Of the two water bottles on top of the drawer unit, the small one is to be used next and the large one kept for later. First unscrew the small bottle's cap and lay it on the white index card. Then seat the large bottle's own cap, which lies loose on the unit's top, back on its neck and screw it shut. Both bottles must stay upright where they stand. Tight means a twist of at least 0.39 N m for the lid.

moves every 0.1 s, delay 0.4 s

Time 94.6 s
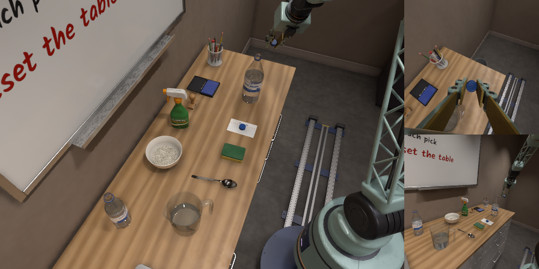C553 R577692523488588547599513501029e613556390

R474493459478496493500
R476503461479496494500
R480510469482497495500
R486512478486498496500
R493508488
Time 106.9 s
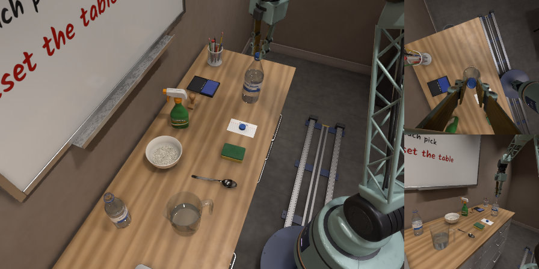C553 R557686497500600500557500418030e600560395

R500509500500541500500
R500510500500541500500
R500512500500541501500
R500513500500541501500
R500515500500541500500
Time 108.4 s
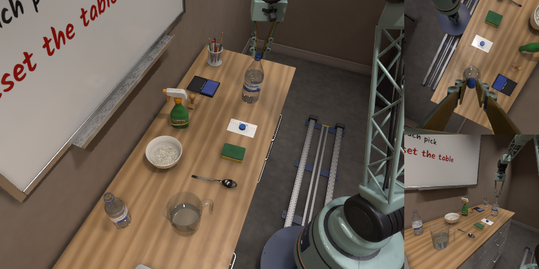C553 R557686497500600501401500513030e600560395

R500524500499540500500
R500524500499539500500
R500524500499539500500
R500524500499534500500
R500524500499529500500
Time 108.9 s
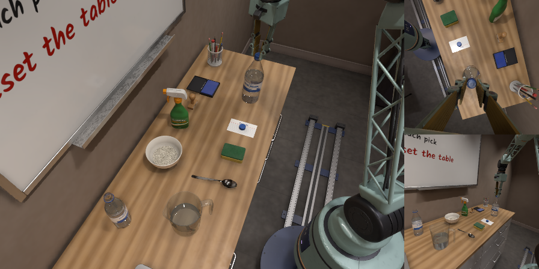C553 R557686497500600501439499579030e600560395

R500523500499523500500
R500522500499518500500
R500522500499511500500
hold
hold
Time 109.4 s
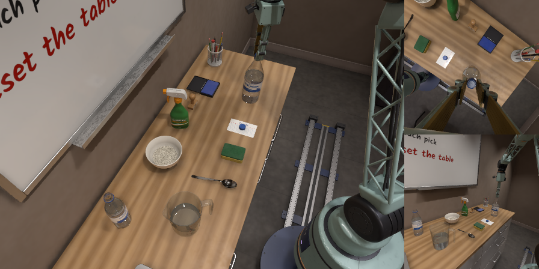C553 R557687497500600501497499600030e600560395

R500517500
R500511500
R500506500499503500500
R500502500499502500520
R500501500
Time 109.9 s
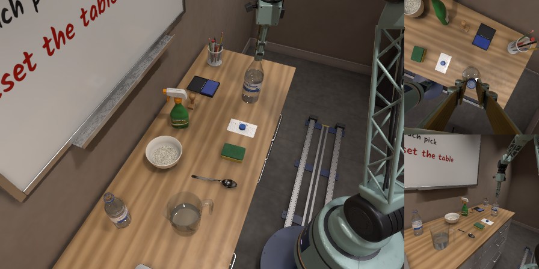C553 R557687497500600501511499599030e600560395

hold
hold
R500500500
hold
R500499500
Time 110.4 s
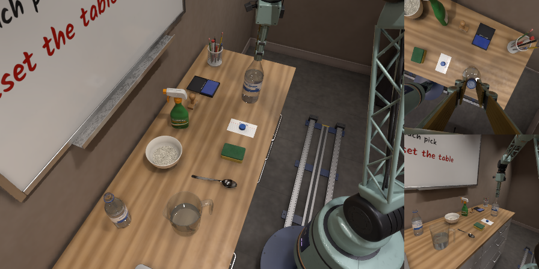C553 R557687497500600500513500599031e600560395

R500496500
R501491500
R501485498502500501500
R502480495504500502500
R505476489508500503500
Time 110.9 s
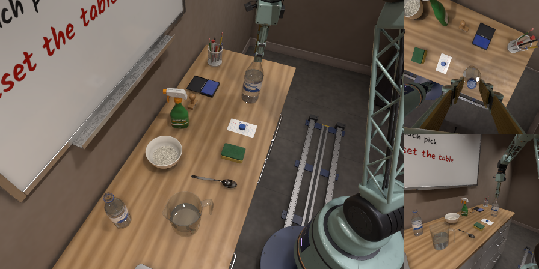C553 R557687497500600500513500599050e600560395

R507475485512500505500
R508476481515500506500
R508478480516501507500
R508480480516500507500
R509480480515500506500
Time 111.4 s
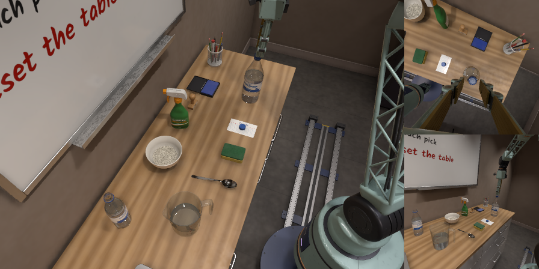C553 R558678495497600506514494599050e604556386

R507484484512500505500
R504489489508500504500
R502495495504500502500
R501498498
hold
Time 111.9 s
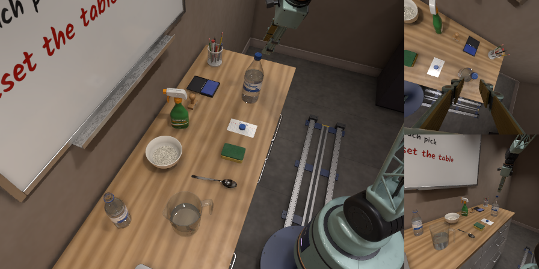C553 R562666484485593535516468593050e618545354

hold
hold
hold
hold
hold
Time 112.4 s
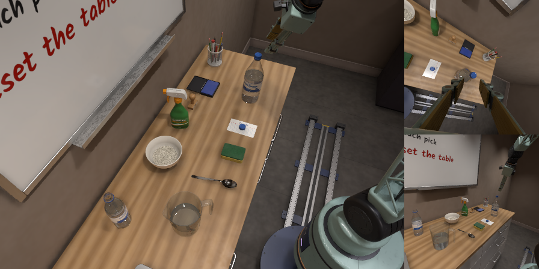C553 R563663481482589542518461590050e622544344

hold
hold
hold
hold
hold
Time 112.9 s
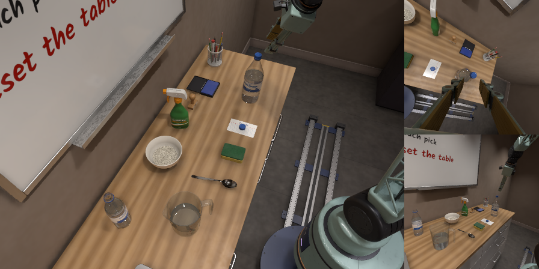C553 R563663481482589542518461590050e622544345

hold
hold
hold
